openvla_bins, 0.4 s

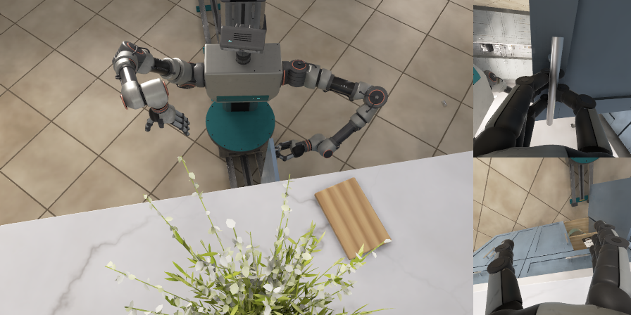R -260 -112 1356, 0 41 91, 100 -2 2, 126, tips 0 -75 145, 23 74 147, 0 74 147, -23 74 147. L 191 -19 1779, -96 24 -11, 26 88 -40, 0, tips 0 1 141, 23 9 141, 0 -8 148, -23 9 141. Base. Camera 1790, 1 -41 -91

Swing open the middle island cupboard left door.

128 128 128 128 128 128 255 128 128 128 128 128 128 128 128 128 128 128 128 136 129 128 128 129 130 0 128 128 128 128 128 128 128 128 128 128 128 128 128 128 128
